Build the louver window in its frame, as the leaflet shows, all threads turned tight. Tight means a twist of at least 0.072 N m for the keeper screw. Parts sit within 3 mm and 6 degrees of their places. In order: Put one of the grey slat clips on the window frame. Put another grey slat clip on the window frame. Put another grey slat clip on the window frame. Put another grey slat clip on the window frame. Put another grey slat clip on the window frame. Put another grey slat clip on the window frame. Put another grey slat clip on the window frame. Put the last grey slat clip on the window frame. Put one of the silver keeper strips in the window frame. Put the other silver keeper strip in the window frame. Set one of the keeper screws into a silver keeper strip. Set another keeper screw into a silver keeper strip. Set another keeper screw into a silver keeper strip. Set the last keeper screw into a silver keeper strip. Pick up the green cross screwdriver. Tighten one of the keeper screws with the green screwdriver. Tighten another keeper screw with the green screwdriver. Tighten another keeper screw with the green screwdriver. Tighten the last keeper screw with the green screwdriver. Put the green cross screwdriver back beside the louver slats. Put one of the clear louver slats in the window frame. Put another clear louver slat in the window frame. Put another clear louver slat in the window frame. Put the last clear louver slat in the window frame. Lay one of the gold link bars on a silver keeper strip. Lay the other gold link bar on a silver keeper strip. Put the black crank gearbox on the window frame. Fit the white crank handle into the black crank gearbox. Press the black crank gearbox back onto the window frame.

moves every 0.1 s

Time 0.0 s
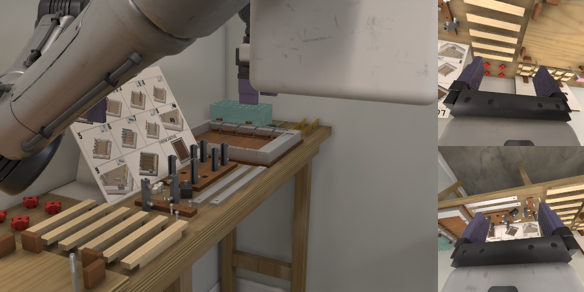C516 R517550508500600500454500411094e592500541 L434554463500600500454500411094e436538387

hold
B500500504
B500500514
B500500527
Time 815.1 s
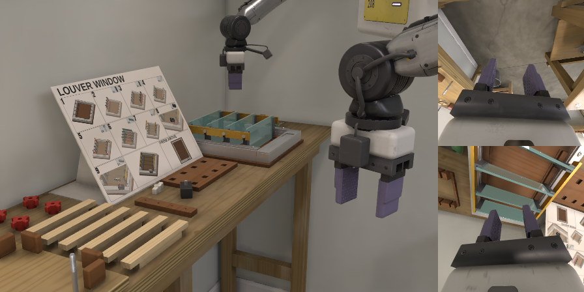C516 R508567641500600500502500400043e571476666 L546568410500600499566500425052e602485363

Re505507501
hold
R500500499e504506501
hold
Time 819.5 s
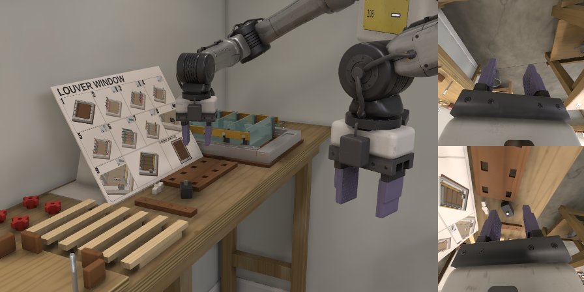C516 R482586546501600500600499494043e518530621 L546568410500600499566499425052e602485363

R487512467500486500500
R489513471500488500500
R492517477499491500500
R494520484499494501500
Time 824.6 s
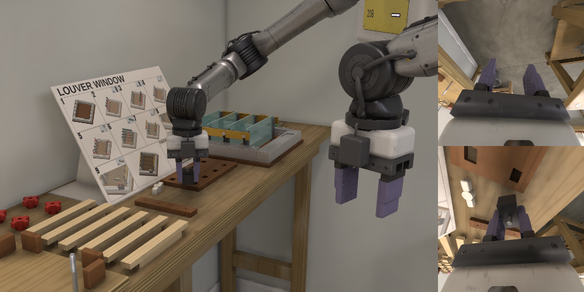C516 R478602533500600500600500509027e514539604 L546568410500600499566500425052e602485363

R516478513500505500500
R521479517500506499500
R525482521500508499500
R527489526500510500500
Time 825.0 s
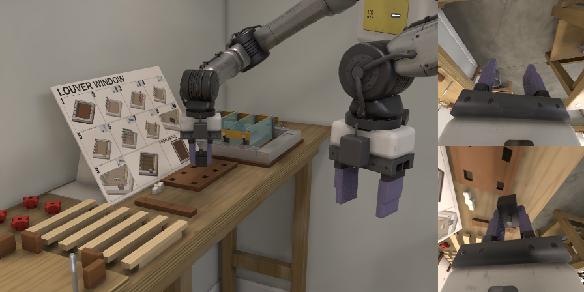C516 R485594539500600500600500501027e517535615 L546568410500600499566500425052e602485363

R528495531501511500500
R530500534500512499500
R531501535500513499500
R532500535500513500500
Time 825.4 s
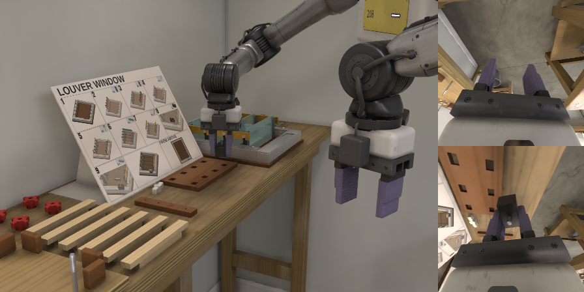C516 R499592554500600500598500482027e527534630 L546568410500600499566500425052e602485363

R532499534500513500500
R531500534500512500500
R530500535500511499500
R530500537500510499500
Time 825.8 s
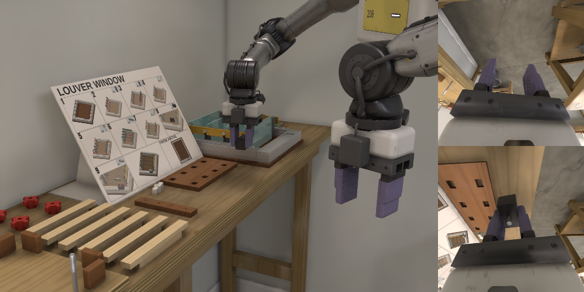C516 R513592569500600500593500464027e540529644 L546568410500600499566500425052e602485363

R528500539500509500500
R527500540500507500500
R527500540500505500500
R525500540
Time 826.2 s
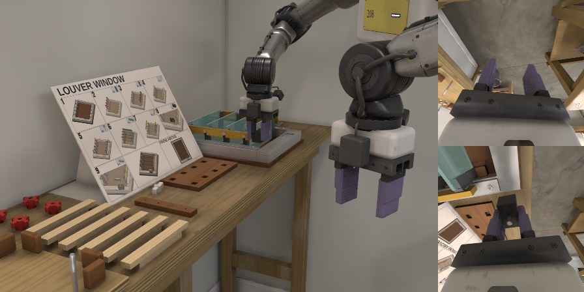C516 R523592584500600500589500455027e554517656 L546568410500600499566500425052e602485363

R524500540501502499500
R522500540
R521500540500500500500
R521500540
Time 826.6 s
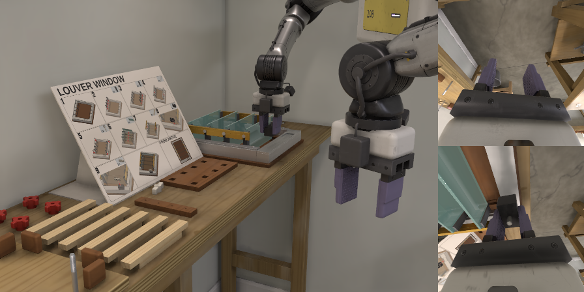C516 R534593603500600500588500453027e566502664 L546568410500600499566500425052e602485363

R520499538
R518500535
R517501532
R515501528
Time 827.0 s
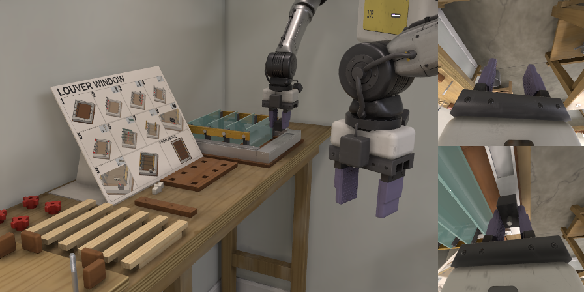C516 R541593617500600500588500453027e573489667 L546568410500600499566500425052e602485363

R514501524
R513501522
R511502521
R509506517
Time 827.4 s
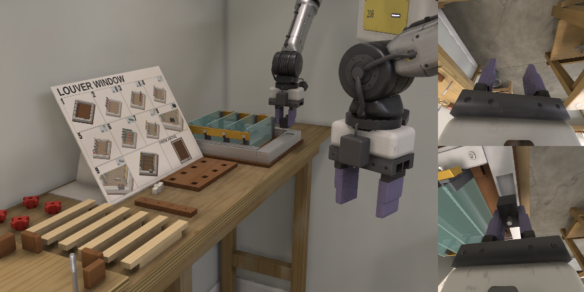C516 R548593628500600500588500453027e576481667 L546568410500600499566500425052e602485363

R506510511
R503512505
R501512502
R500509501
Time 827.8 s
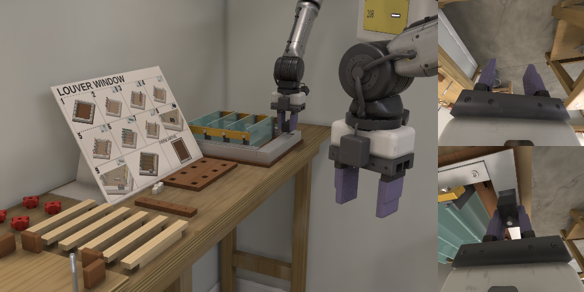C516 R549598631500600500588500453027e576484667 L546568410500600499566500425052e602485363

R500506501
R500503501
hold
R500500500
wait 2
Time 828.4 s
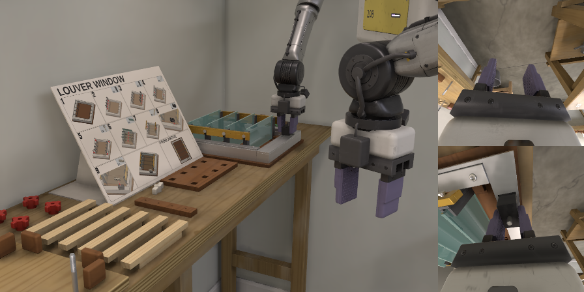C516 R549600631500600500588500453027e575485667 L546568410500600499566500425052e602485363

hold
R499500500
R499501500
R500502500
R500503500
R500503500
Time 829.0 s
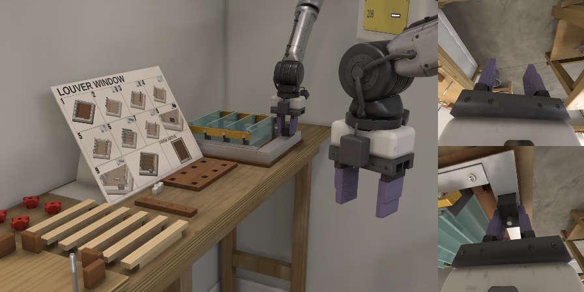C516 R549601631500600500588500453027e575486667 L546568410500600499566500425052e602485363

R500503500
R500503500
R500503500
R499503500
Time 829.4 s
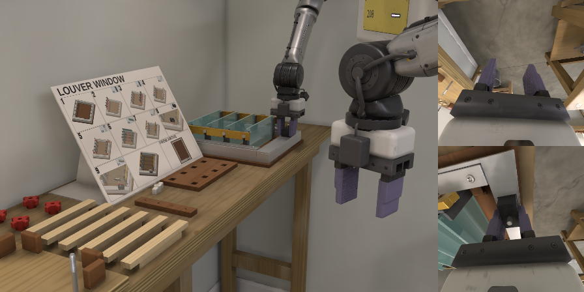C516 R549602631500600500588500453027e575487667 L546568410500600499566500425052e602485363

R499503500
R500500500
hold
hold
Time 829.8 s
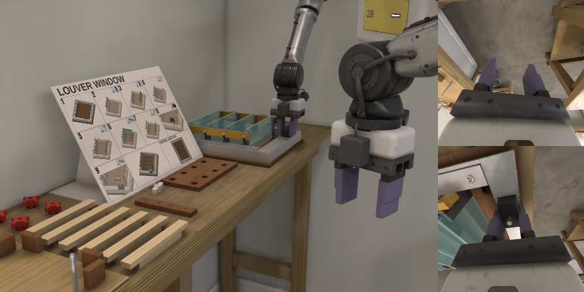C516 R549602631500600500588500453027e575487667 L546568410500600499566500425052e602486363

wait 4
R499499500
hold
hold
R499498500
hold
R500500500
hold
hold
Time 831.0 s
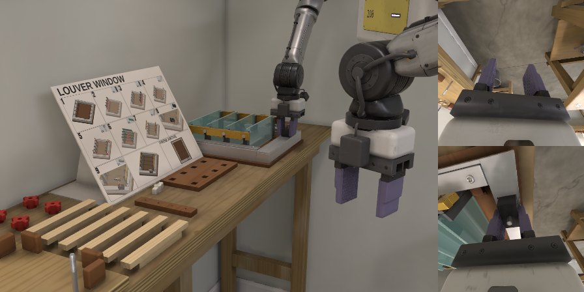C516 R549602631500600500588500453027e575487667 L546568410500600499566500425052e602485363

hold
hold
hold
R499500500500500500514
R499500499500500500511
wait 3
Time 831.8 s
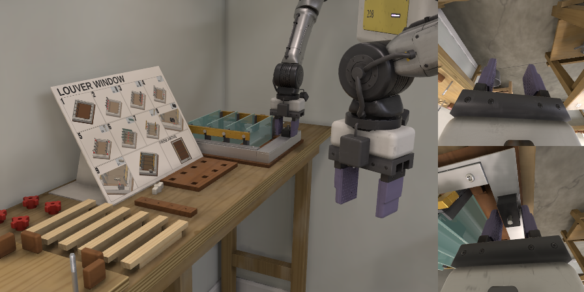C516 R549602631500600500588500453038e575487667 L546568410500600499566500425052e602485363

hold
hold
hold
R500494500
R500488501
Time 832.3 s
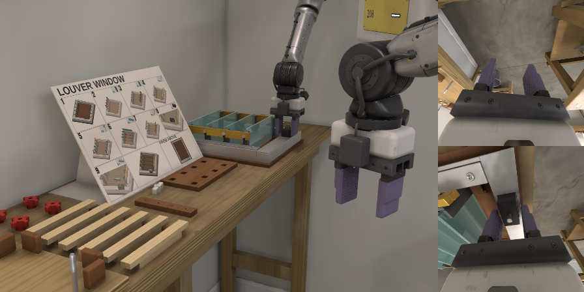C516 R549601631500600500588500453038e575487667 L546568410500600499566500425052e602485363

R500480502
R500475499500500500503
R494476488
R486481476500500500496
